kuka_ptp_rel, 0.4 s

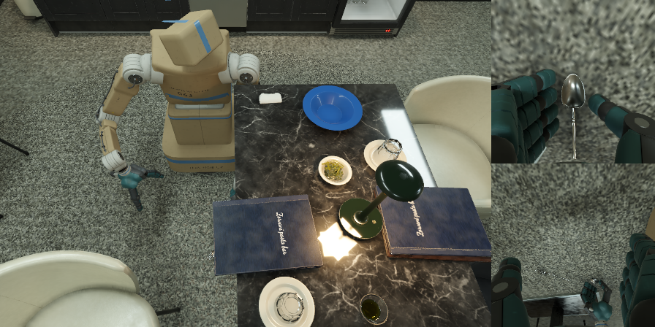R joints 22 40 118 53 -94 -139, 499 -270 282, 9 29 -95, -97 25 -1, 156, tips 0 -96 181, 43 93 184, 14 93 184, -14 93 184, -43 93 184. L joints 27 4 81 2 -81 37, 484 208 43, -1 0 -100, -87 -49 1, 47, tips 0 37 180, 43 -35 184, 14 -35 184, -14 -35 184, -43 -35 184. Torso joints 19. Camera 1158 179 1630, -51 4 -86, 3 100 2

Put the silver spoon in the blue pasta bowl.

L: PTP_REL {A1 0.29, A2 0.10, A3 -1.74, A4 0.11, A5 1.46, A6 0.00}
L: GRIP(50.4)
